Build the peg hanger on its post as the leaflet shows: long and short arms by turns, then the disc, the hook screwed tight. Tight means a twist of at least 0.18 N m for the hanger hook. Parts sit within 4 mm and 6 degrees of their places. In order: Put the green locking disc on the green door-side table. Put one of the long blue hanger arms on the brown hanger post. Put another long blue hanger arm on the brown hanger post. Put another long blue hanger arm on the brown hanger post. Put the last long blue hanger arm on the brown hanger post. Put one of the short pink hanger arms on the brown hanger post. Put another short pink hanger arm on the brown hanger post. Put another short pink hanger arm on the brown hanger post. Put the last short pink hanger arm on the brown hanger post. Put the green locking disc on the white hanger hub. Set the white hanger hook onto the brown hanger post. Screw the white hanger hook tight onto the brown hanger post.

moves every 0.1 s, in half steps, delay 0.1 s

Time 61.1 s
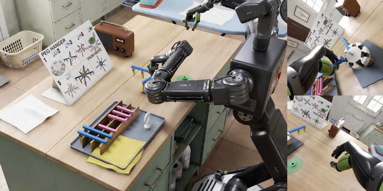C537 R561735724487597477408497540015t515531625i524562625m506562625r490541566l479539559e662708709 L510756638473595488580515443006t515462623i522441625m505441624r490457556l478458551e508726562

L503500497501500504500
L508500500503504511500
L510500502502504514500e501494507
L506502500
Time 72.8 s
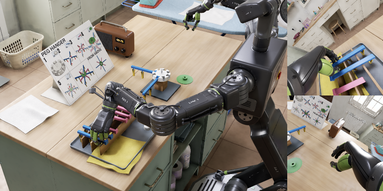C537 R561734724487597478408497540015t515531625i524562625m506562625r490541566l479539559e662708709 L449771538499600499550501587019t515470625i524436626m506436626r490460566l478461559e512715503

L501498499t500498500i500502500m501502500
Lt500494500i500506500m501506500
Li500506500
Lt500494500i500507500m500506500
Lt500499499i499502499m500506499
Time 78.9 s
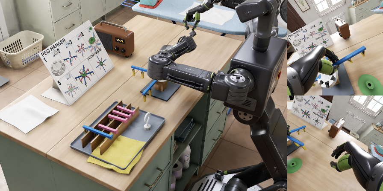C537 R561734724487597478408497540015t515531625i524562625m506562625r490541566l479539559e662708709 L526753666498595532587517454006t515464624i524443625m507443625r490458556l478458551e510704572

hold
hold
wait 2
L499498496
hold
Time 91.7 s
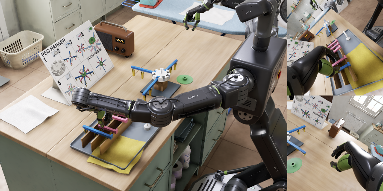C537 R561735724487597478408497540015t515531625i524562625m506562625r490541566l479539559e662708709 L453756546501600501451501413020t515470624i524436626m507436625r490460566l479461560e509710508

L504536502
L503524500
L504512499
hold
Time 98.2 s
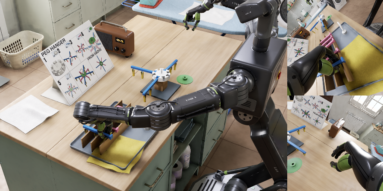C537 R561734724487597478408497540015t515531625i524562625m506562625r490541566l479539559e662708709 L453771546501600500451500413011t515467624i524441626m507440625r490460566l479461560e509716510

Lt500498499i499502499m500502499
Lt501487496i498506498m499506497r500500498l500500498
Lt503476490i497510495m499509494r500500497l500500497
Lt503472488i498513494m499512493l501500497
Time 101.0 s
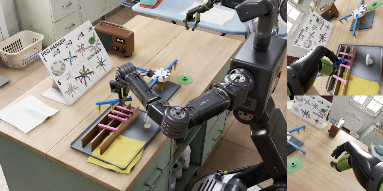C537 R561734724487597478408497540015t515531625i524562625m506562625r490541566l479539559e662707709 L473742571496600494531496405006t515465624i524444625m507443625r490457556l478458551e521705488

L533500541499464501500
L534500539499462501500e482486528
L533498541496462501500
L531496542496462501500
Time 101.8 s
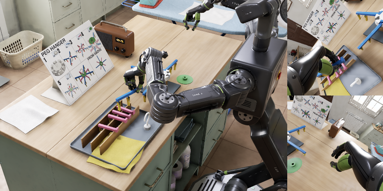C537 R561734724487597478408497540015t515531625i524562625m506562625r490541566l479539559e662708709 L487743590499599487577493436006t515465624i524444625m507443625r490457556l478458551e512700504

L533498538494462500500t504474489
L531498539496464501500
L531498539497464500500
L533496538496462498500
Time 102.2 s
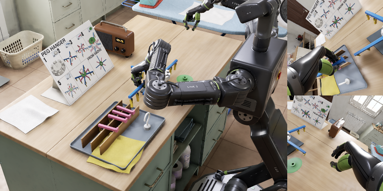C537 R561735724487597478408497540015t515531625i524562625m506562625r490541566l479539559e662708709 L494742598503599484591491460006t515465624i524444626m507443625r490457556l478458551e506697519

L534494536496462498500e492480582
L533496535496464498500e501466576
L532496533497464497500e508454575
L533498535497464497500e515450574
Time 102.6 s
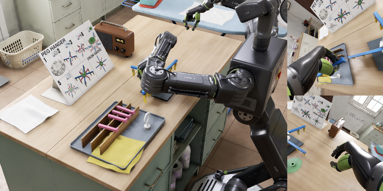C537 R561735724487597478408497540015t515531625i524562625m506562625r490541566l479539559e662708709 L501742607508598482599489487006t515465624i524444626m507443625r490457556l478458551e504692537

L532496536496464498500e522450576
L533500535496464498500e526456574
L533496538497464497500e526462571
L530498538497464497500e528472570
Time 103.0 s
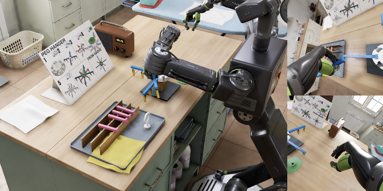C537 R561735724487597478408497540015t515531625i524562625m506562625r490541566l479539559e662708709 L508742615515597483598488515006t515465624i524444626m507443625r490457556l478458551e509681553

L530500538497462497500e529482569
L533498538499462496500
L531496539500464497500e531492562
L530500538500464497500e535490560
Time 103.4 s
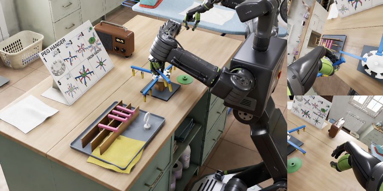C537 R561735724487597478408497540015t515531625i524562625m506562625r490541566l479539559e662707709 L515742625522597486589486542006t515465624i524444626m507443625r490457556l478458551e514677567

L530500535499464496500
L532500533499464496500
L530498535499464496500
L530498535500464497500e520530547
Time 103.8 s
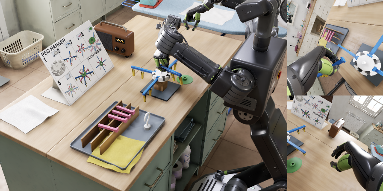C537 R562735724487597478408497540015t515531625i524562625m506562625r490541566l479539559e662708709 L522742634527596492574485565006t515465624i524444626m507443625r490457556l478458551e521678579

L533502535500464497500e517540544
L533512532499468496500
L526530525500474497500
L518542516501482499500e505542523
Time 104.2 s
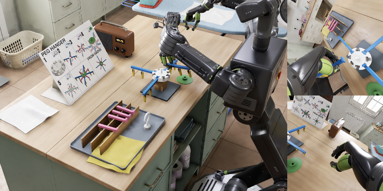C537 R561735724487597478408497540015t515531625i524562625m506562625r490541566l479539559e662708709 L529743642531595499554484583006t515465624i524444626m507443625r490457556l478458551e525684588

L508544506501492499500e495548513
L501536499
L500522494
L500510494
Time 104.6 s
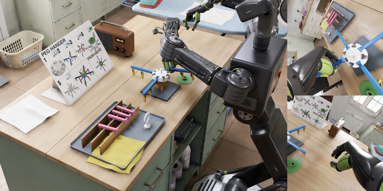C537 R561735724487597478408497540015t515531625i524562625m506562625r490541566l479539559e662707709 L531752645532595501547483587006t515465624i524444626m507443625r490457556l478458551e524693591

L502504496
hold
hold
hold
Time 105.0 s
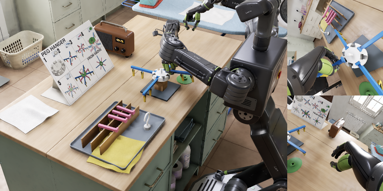C537 R561735724487597478408497540015t515531625i524562625m506562625r490541566l479539559e662707709 L531754645531595502547483587006t515465624i524444626m507443625r490457556l478458551e524694591

hold
hold
L500496494
hold
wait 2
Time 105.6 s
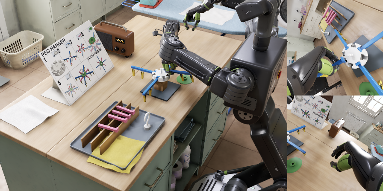C537 R561735724487597477408497540015t515531625i524562625m506562625r490541566l479539559e662707709 L531754645531595502547483587006t515465624i524444626m507443625r490457556l478458551e524694591

L503502494496498501500
L506506495490498501500
L506508495489498503500
L506508495491498503500
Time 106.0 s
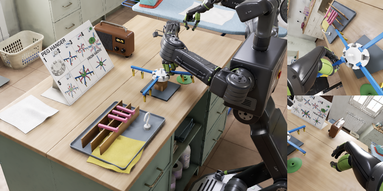C537 R561735724487597478408497540015t515531625i524562625m506562625r490541566l479539559e662707709 L531755644531595497546487588006t515465624i524444626m507443625r490457556l478458551e525694592

L503506494
L500504497499500499500
hold
hold
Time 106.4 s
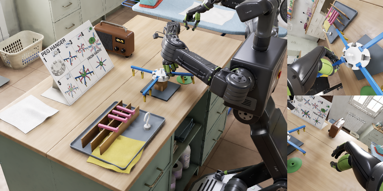C537 R561735724487597477408497540015t515531625i524562625m506562625r490541566l479539559e662707709 L532757644530595495545490589006t515465624i524444626m507443625r490457556l478458551e526696594

hold
L503500497
L503502497501500499500
L502502496
L499502496501498499500
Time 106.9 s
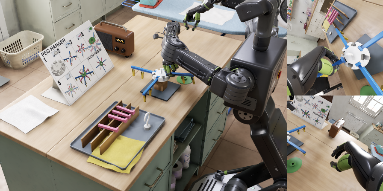C537 R561735724487597478408497540015t515531625i524562625m506562625r490541566l479539559e662707709 L532757644531595495546490588006t515465624i524444626m507443625r490457556l478458551e526696594

hold
L500502497
hold
L500502497
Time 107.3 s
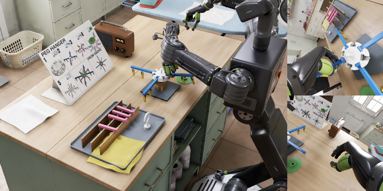C537 R561735724487597478408497540015t515531625i524562625m506562625r490541566l479539559e662707709 L532758644532595496545489589006t515465624i524444626m507443625r490457556l478458551e526697594

L499500496
L499500493
L500500494500502503500
L504502496498502507500
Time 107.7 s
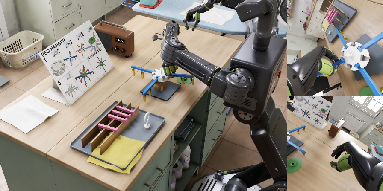C537 R561735724487597477408497540015t515531625i524562625m506562625r490541566l479539559e662707709 L531759644532595496545489589006t515465624i524444625m507443625r490457556l478458551e526697594

L506502497497502514500
L509504497497502520500
L509506497499502523500e514504515
L507508496499502523500
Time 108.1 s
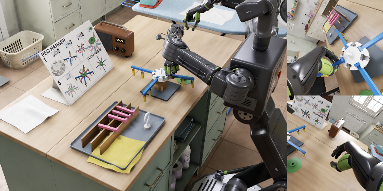C537 R561735724487597477408497540015t515531625i524562625m506562625r490541566l479539559e662707709 L532760644522597493547496588006t515465624i524444626m507443625r490457556l478458551e528697595

L506508497498502521500
L504506499498500518500
L503506497500500514500
L502506496
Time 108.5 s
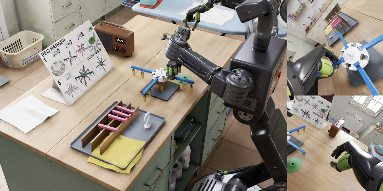C537 R561734724487597478408497540015t515531625i524562625m506562625r490541566l479539559e662708709 L532762644506599492548504588006t515465624i524444626m507443625r490457556l478458551e530697598

L500506494501500501500t505474489i497513494m499514493e499514501
L500506494
hold
L500502497
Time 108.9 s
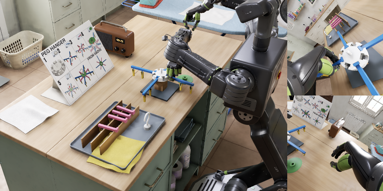C537 R561735724487597478408497540015t515531625i524562625m506562625r490541566l479539559e662708709 L532764643503600492548505588006t516465624i524444625m508443625r490457556l478458551e530699598

L500502497
L500502497
L500502497
L500502497
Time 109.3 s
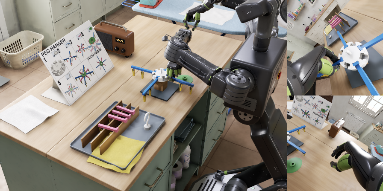C537 R561735724487597478408497540015t515531625i524562625m506562625r490541566l479539559e662708709 L532765643503600492548505588006t516465624i523444625m509443625r490457556l478458551e530699598

L502502496
L502500496
Lm497514492
hold
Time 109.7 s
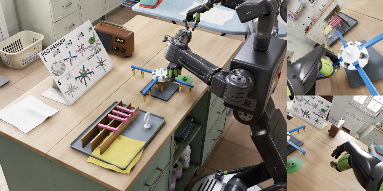C537 R561735724487597478408497540015t515531625i524562625m506562625r490541566l479539559e662708709 L532765643503600492548505588006t516465624i523444625m509443625r490457556l478458551e530700598

hold
Lt502486496i499506498m498507497
Lt500499500i500500501m500500501
Lt500502500i500498500m500498500
Lt500504499i500496499m501496499
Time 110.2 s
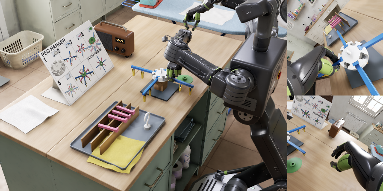C537 R561735724487597478408497540015t515531625i524562625m506562625r490541566l479539559e662708709 L532765643503600492548505588008t516466624i524443626m508443626r490457556l478458551e530700598

Lt500505500i500494499m500493499r500501502l500501501
Lt500505500i500494500m499494500r500503503l501503503
Lt499501500m498497500r500501505l500502505
Lt499500500r500501503
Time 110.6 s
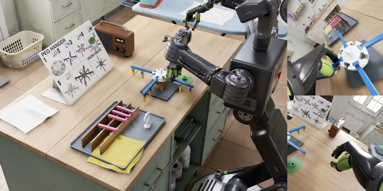C537 R561735724487597478408497540015t515531625i524562625m506562625r490541566l479539559e662708709 L532765643503600492548505588019t516471624i524437625m509436625r490458558l478460552e530700598

Lm499500500r500500502l500500502
Lr500500503l501500502
Lr500499504
hold
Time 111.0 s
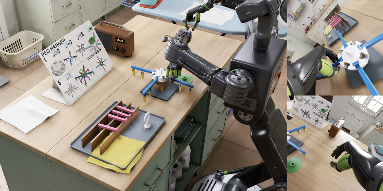C537 R561735724487597478408497540015t515531625i524562625m506562625r490541566l479539559e662708709 L532765643503600492548505588020t515471624i524436625m507436625r490459562l479461557e530700598

Lr500500502l500500502
L502494496
L503486497501500501500r500501501l500500502
L502472496
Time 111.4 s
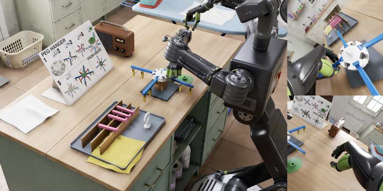C537 R561735724487597478408497540015t515531625i524562625m506562625r490541566l479539559e662708709 L533765643503600492548505588020t515471624i524436625m507436625r490459565l479461559e530700598

L502458496501500501500r500501501e503468497
L500440494504502502500e504450496
L500424494504506502500e507436490
L496428490504512502500
